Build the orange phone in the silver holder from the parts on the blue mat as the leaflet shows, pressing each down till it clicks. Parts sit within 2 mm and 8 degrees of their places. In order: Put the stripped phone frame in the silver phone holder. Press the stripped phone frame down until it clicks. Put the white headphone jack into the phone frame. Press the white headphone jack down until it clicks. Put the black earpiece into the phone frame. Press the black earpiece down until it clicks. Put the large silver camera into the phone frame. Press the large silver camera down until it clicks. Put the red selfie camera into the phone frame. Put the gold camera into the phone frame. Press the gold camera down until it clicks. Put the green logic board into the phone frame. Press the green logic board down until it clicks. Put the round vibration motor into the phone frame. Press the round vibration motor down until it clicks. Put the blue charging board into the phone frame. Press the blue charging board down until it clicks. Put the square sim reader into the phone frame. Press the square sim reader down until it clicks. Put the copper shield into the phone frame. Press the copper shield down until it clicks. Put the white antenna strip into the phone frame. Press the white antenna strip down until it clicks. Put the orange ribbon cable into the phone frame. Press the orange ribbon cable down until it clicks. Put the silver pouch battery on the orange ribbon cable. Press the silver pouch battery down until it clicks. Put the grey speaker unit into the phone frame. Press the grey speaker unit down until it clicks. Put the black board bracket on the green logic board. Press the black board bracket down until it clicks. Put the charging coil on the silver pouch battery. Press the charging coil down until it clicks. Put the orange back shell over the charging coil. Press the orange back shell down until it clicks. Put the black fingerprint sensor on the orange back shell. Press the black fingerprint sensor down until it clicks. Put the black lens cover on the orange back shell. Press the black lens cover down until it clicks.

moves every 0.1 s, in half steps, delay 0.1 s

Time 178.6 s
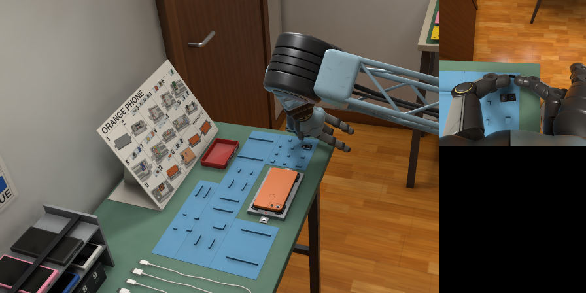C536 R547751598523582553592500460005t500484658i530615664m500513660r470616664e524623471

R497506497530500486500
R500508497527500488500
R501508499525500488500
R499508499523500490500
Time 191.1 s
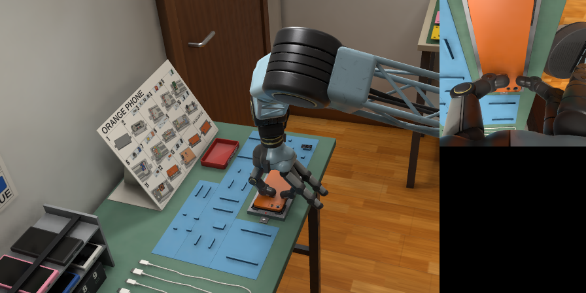C536 R513749527503600491592494462011t500482657i530623659m500516660r470623659e524606445

hold
R503504500t500501501
hold
R504498502t500496502m500504500
R507488507t500491502m500507500
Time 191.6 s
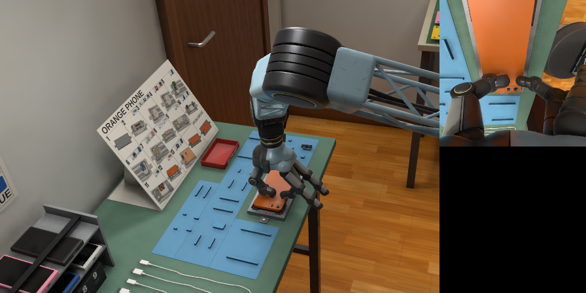C536 R513749527503600491592493462010t500482657i530624657m500516660r470623659e524607445

R513480526500498500500t500486501m500510500e502494511
R524476549t500490500e506494530
R534482572501498501500t500495500m500505500e509498554
R540492594501496504500t500499499e511506574
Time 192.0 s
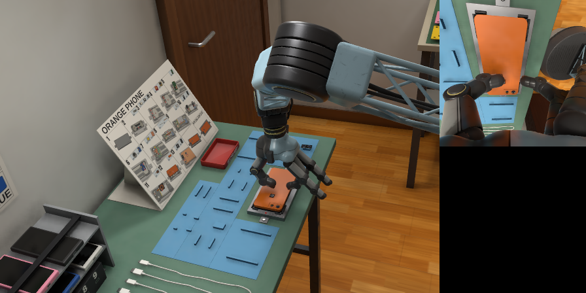C536 R517745534503600491593494463031t500471659i530624657m500525660r470623659e524605448

R543496602501496504500e512514584
R543500602500496503500e515518584
R543500602503496503500e519518586
R545502602503496503500e524518584
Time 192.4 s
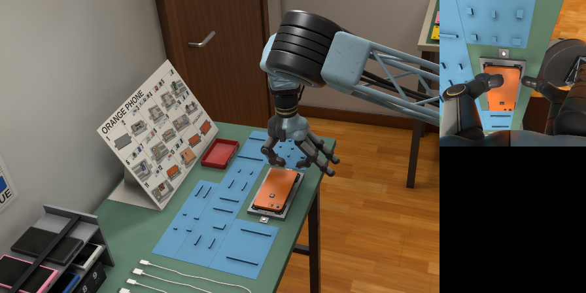C536 R526745556501600492594496466033t500471658i530624657m500527661r470623659e527608466

R548504602501496504500e526522585
R548504602501496504500e529524585
R543504594503496503500e530522576
R535510576503498503500e526524563
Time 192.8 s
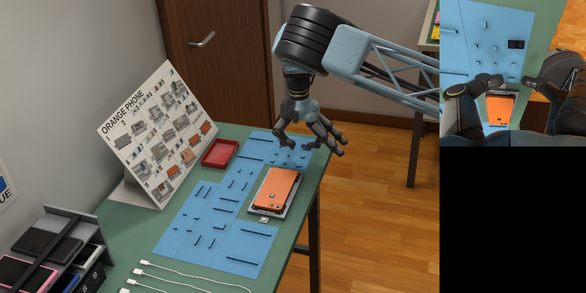C536 R536745579499600492595498469033t500471658i530624657m500527661r470623659e533613485

R522520553503498503500e518526546
R513524532
R508520514
R504510504
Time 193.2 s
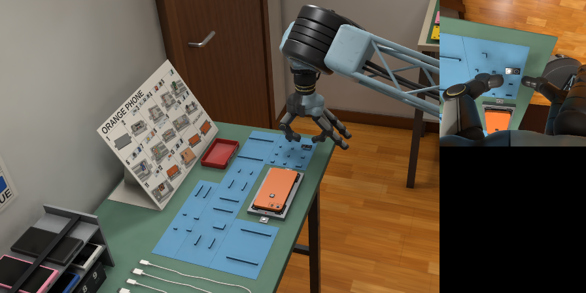C536 R541749589498600493596500470033t500471658i530624657m500527661r470623659e537618496

R500502500
hold
hold
R500508500
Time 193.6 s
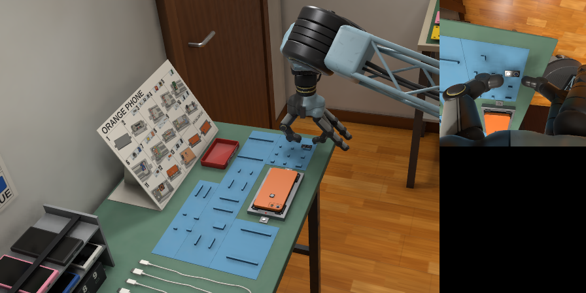C536 R541750589498600493595500470033t500471658i530624657m500527661r470623659e537619496

R501516499
R500518497
R499512499
R500508500
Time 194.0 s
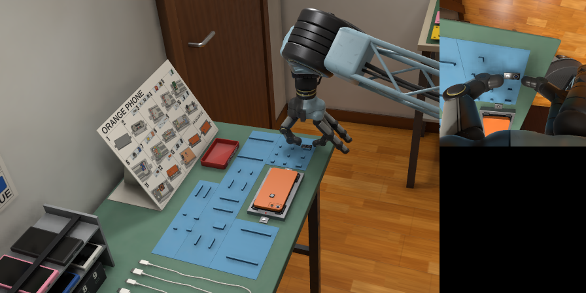C536 R541753589498600493595500470033t500471658i530624657m500527661r470623659e537621497

R500506500
R501504499
R501502499
hold
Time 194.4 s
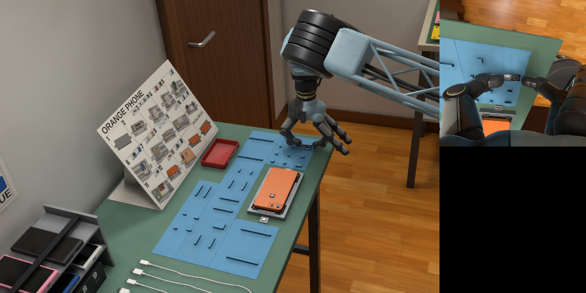C536 R541754589498600493595500470033t500471658i530624657m500527661r470623659e537622497

hold
Rt500505500m500496499r500502498
Rt500506500m500494499
hold
Rt500504500m500495500
Rt500499499i500499501m500498499r500502498
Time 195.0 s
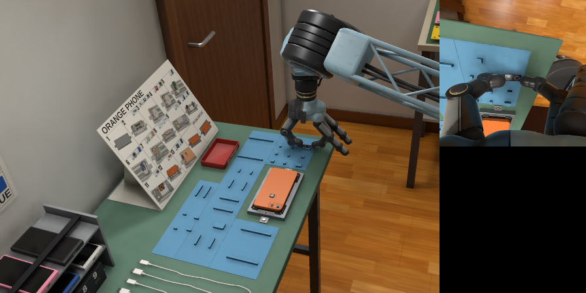C536 R541754589498600494595500470026t500474658i530624657m500524660r470622659e537622497

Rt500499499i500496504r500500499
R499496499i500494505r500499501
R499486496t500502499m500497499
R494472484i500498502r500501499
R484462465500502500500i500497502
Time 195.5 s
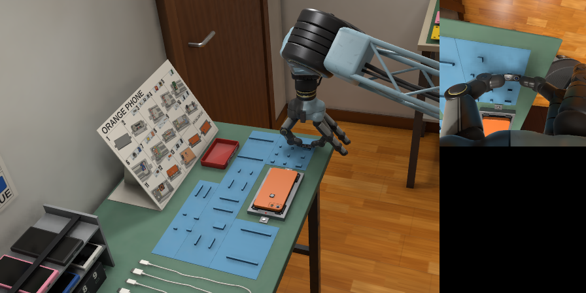C536 R541753589498600493595500470026t500473658i530619662m500523660r470619662e537620497

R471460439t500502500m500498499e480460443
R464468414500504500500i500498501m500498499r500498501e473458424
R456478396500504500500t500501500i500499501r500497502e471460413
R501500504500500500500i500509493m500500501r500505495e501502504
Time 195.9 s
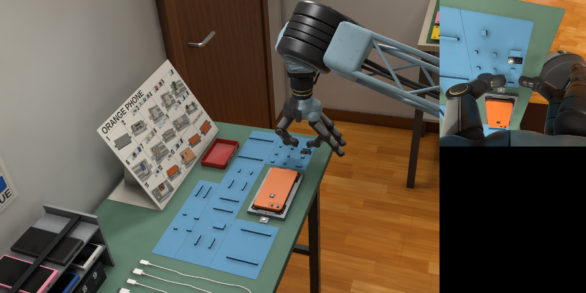C536 R537746579497600494595500469023t500475657i530616664m500521659r470620661e533612485

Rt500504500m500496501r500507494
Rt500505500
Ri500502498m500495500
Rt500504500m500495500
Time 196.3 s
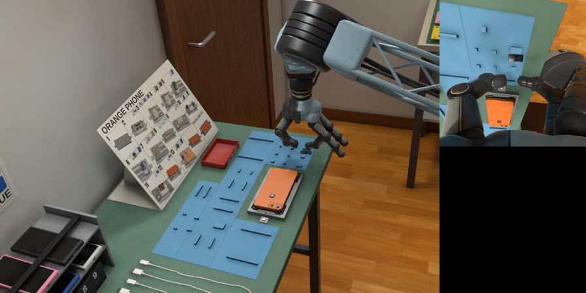C536 R536746578497600493595501468017t500478658i530624658m500518660r470624657e534612485

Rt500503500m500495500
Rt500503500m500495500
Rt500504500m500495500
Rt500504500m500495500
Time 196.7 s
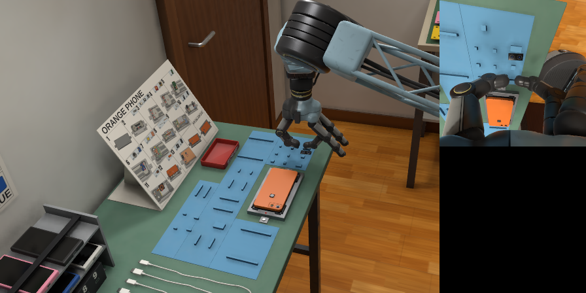C536 R536746577497600494595501468008t500481658i530624657m500513660r470624657e534612485

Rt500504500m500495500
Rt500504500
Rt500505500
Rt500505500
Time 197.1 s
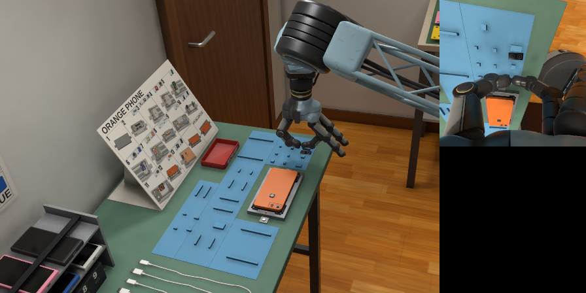C536 R536746577497600494595501468000t500485658i530625657m500508660r470624657e534612485

Rt500502499
Ri500498502m500497498r500498502
R503492503501500499500t500498499i500498501m500500499r500499501
R505482509503498497500t500491501i500499501m500509499
R513492520509496495500t500485501i500501499m500517500r500501499
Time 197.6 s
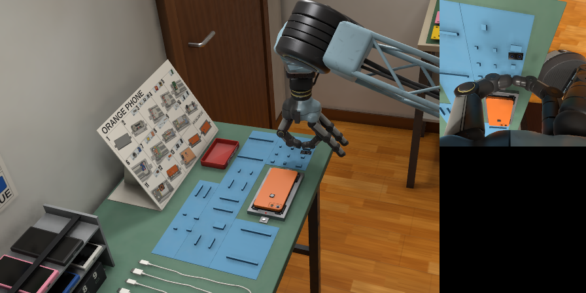C536 R536745577498600494595500468000t500487658i530623658m500508660r470623658e534612485

R521514532516494491500t500485500i500502498m500518500
R519530529517496489500
R509534516513498493500
R504524504
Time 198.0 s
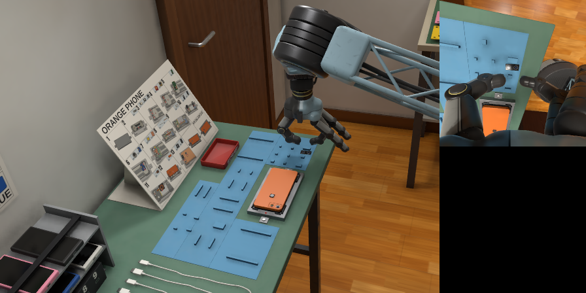C536 R539747583503600503596498471028t500473659i530624657m500525660r470624657e532614484

hold
hold
hold
R499518499
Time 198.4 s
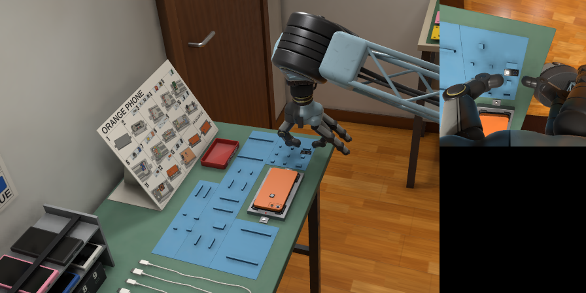C536 R540750583504600506596498472033t500471658i530624657m500527660r470624657e531616483

R499532499e492528500
R499530499e493526501
R497516500e498512504
R501506501e500504503
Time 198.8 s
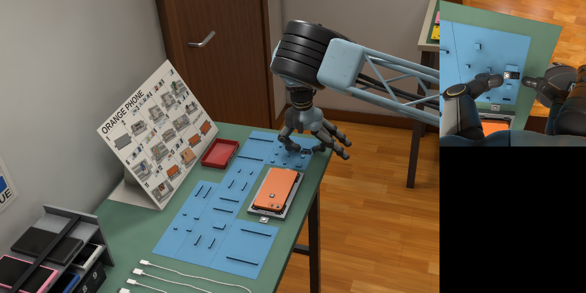C536 R539755583505600506596497472033t500470658i530624657m500527660r470624657e530620484

R501504501e500504503
R500504500e500502500
hold
hold
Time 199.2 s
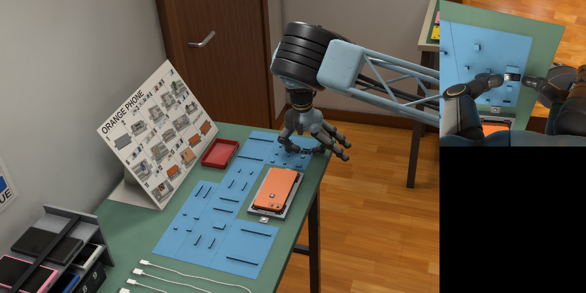C536 R539756583504600506596498472033t500470658i530624657m500527660r470624657e530621484

hold
Rt500505500m500496500
Rt500507500m500495500
Rm500495500
Rm500495500
Rt500499499i500499501m500497499r500499501
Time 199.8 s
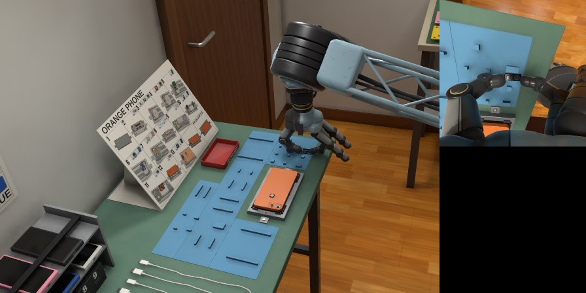C536 R540756583504600506596498472026t500475659i530624657m500524661r470624657e530621484

Ri500497503m500497498r500496504
Ri500496504r500495505
Rt500501499i500495505m500497499r500493505
Rt500502499i500494505r500498502
Ri500497503r500499500
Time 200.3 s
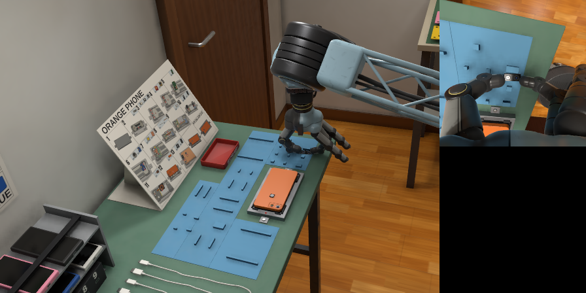C536 R540756583504600506596498472026t500473658i530621660m500523660r470620661e530621484

Ri500499500r500498502
R499494499i500499500r500499500
R500484497500502500500
R495470486i500498501
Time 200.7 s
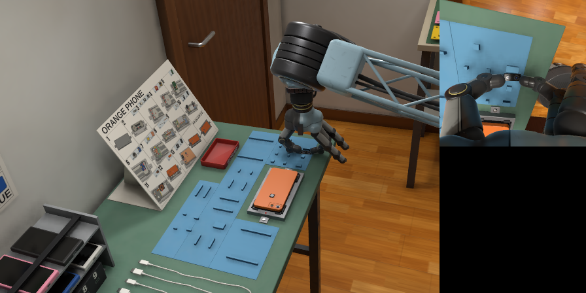C536 R539756583504600506596498472026t500473658i530617663m500523660r470616665e530621484

R484456465500502500500
R469452434500504500500
R456462405500504497500
R446476386500506497500e476468394
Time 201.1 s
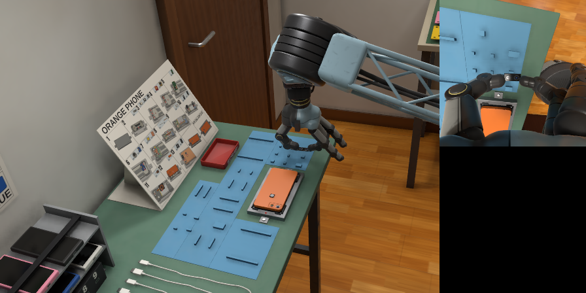C536 R536748575504600506595498469026t500474658i530615664m500523660r470614666e529613476

R445488379499506499500e477476390
R448496376499506499500e483480393
R450500378499506499500e490480395
R448500379e494484396
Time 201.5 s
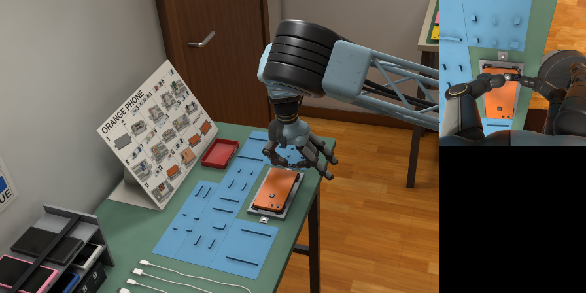C536 R525744550505600506594497465026t500474658i530615664m500523660r470614666e524607452

R448502382499504499500e496492398
R455506398499506501500e498498415
R465514424
R476518454
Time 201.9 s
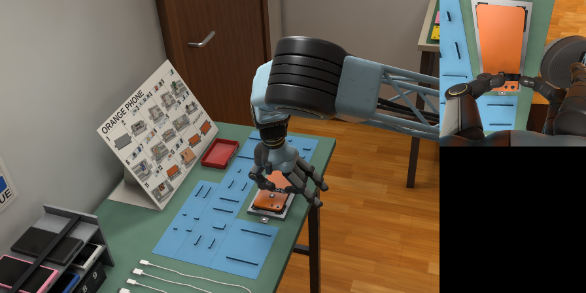C536 R514745525505600506592498461026t500474658i530615664m500523660r470614666e524604431

R488518478499500499500
R497514494
R500510500
R500504500
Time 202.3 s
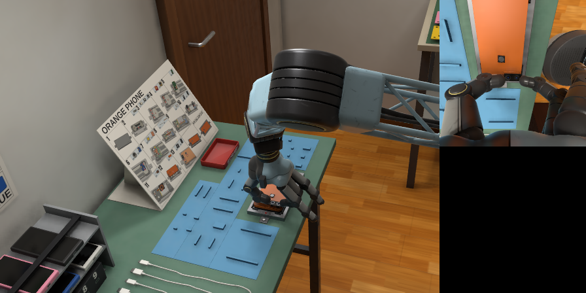C536 R510748518506600506592497461026t500473658i530615664m500523660r470614666e523606426

hold
R500500500
hold
hold
R499500501500502500500
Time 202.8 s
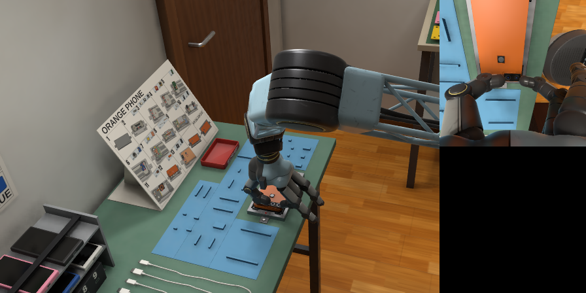C536 R510749518506600506592497461026t500473658i530615664m500523660r470614666e523607426

hold
R499502501500502500500
hold
hold
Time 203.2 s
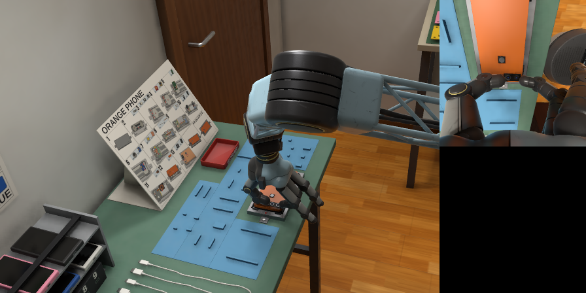C536 R510749518506600506592497460026t500473658i530615664m500523660r470614666e523607427

hold
Rt500501500m500499499r500503498
Rt500499500m500499500r500501500
Rm500501500
hold
Rt500498500i500502499m500504500r500501499
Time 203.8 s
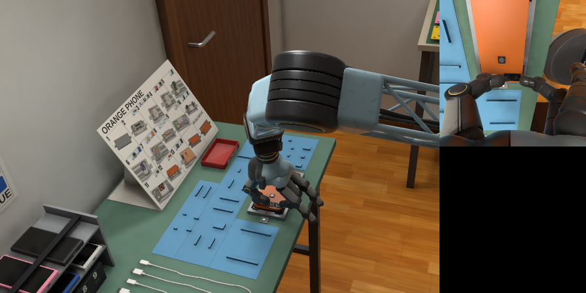C536 R510749518506600506592497460027t500473658i530615664m500523660r470614666e523607427

Ri500505496r500506495
Rt500499500i500507495r500508494
Ri500506495r500508493
R500496500i500505496r500506495
